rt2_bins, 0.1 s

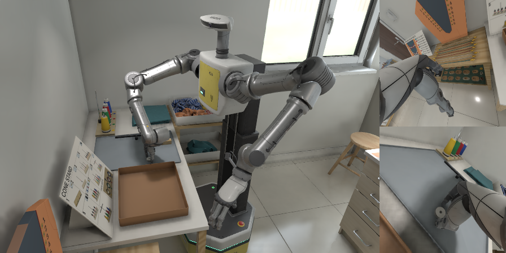R 452 -67 22, 7 0 -100, 14 -99 0, 26, tips 14 21 134, 16 80 136, 7 46 80, -11 44 71. L 378 619 213, 0 0 -100, -92 -40 0, 104, tips 9 10 133, 25 -112 135, 6 -113 135, -11 -113 131. Base. Camera 784 1188 948, -37 -79 -49, -91 42 2

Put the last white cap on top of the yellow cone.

0 128 128 128 128 128 128 190 128 128 128 128 128 128 128 128 128 128 128 128 128 128 128 128 128 128 0 128 128 128 128 128 128 128 128 128 128 128 128 128 128 128
